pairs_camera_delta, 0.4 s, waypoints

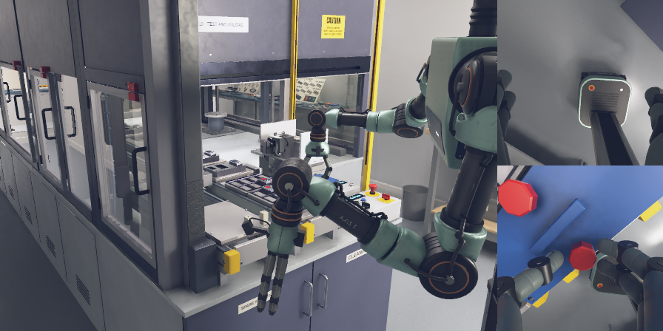R 258 47 1635, 0 96 29, 100 2 -5, 33, tips 0 -25 145, 12 25 146, -12 24 146. L 53 246 879, -13 94 31, 25 -27 93, 126, tips 0 75 145, 12 -74 147, -12 -74 147. Base. Camera 798, 0 -96 -29

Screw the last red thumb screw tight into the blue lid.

R: position x=+1 y=+0 z=-4 rotation rx=-0.1 ry=-21.9 rz=-6.5 grip=+1 thumb thumb_x=+0 thumb_y=-1 thumb_z=+0 index index_x=+0 index_y=+0 index_z=+0 middle middle_x=+0 middle_y=+0 middle_z=+0 | L: position x=+0 y=+0 z=+0 rotation rx=+0.1 ry=+0.0 rz=+0.1 | base forward=+0 left=+0 turn_left=+0.0
